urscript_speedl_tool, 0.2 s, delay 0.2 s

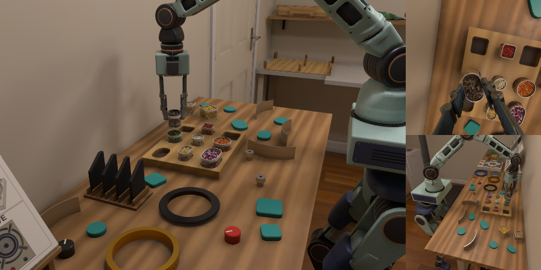R -86 374 1013, 0 100 0, 99 0 10, 38. Base. Camera 496, 0 41 91, 100 0 0

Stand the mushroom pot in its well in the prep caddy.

speedl(in_tool([-0.130, -0.041, -0.007, -0.01, 0.00, 0.62]), a=5)
rq_move(201)
set_base([0.000, 0.000, 0.00])
